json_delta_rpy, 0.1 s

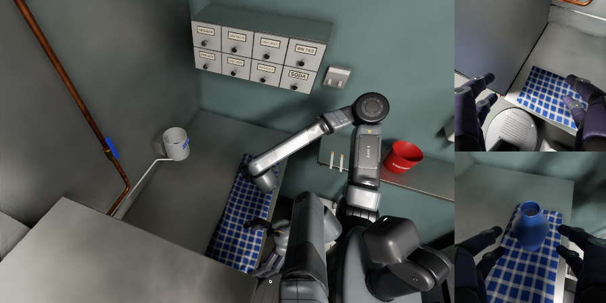R 442 -436 141, 21 -66 -72, -95 -31 1, 104, tips 22 -62 176, 22 61 176, -22 62 176, -22 -61 176. L 357 -35 249, 61 27 -74, 41 -91 1, 134, tips 23 77 176, 22 -77 176, -22 -76 176, -22 77 176. Camera 364 235 1078, 22 -60 -77, -93 -36 1

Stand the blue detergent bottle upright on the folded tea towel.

{"right": {"position": {"x": -1.0, "y": 6.1, "z": 16.8}, "rotation": {"roll": 1.8, "pitch": 0.3, "yaw": 0.0}}, "left": {"position": {"x": 0.3, "y": -0.1, "z": 0.2}}}
